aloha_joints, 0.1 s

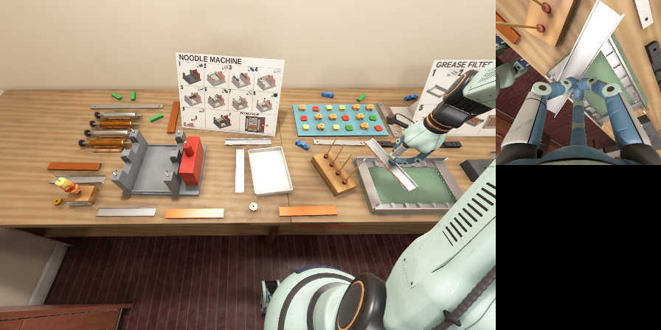R joints 34 25 104 6 50 30, 403 -256 159, -1 6 -100, 37 -93 -6, 1, tips 0 -11 146, 6 4 145, -6 4 145. Torso joints 321. Base. Head 0 57. Camera 38 210 696, 54 0 -84, 0 -100 0
[0.594, 0.443, 1.815, 0.113, 0.871, 0.522, 0.01, 0.000, -0.011, 0.146, 0.006, 0.004, 0.145, -0.006, 0.004, 0.145, 0.321, 0.000, 0.000, 0.000, 0.001, 1.002]

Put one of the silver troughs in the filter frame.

[0.635, 0.560, 1.804, 0.122, 0.759, 0.702, 0.00, 0.000, -0.009, 0.145, 0.004, 0.003, 0.144, -0.004, 0.003, 0.144, 0.321, 0.000, 0.000, 0.000, 0.002, 1.001]
